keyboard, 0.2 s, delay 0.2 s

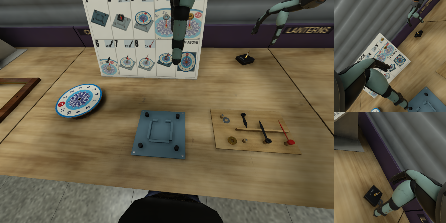R 349 210 459, 0 100 0, -31 0 95, 76, tips 13 -5 104, 18 83 106, 3 84 105. L 14 88 194, 0 100 0, -10 0 -100, 81, tips 13 10 103, 18 -89 104, 3 -90 105. Base. Camera 327, -3 84 54, 100 4 0

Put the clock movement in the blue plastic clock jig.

R> f16 w6 x18 thumb 0 9 1 index 0 -6 0 middle 0 -4 0
